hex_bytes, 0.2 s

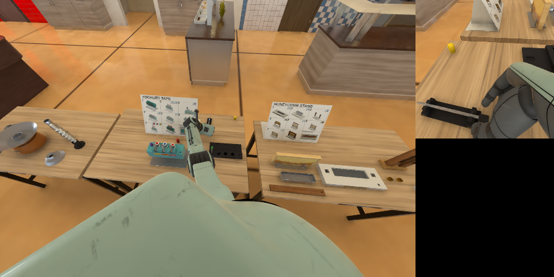R -3 848 687, -8 80 59, 95 24 -19, 20, tips 20 29 148, 20 83 150, 8 53 89, -13 48 80. Base. Head 53 55. Camera 902, 0 82 57, 100 0 0

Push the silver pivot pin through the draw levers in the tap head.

7F8800801800800800D41800800800800800800800800800800800800800800800800800
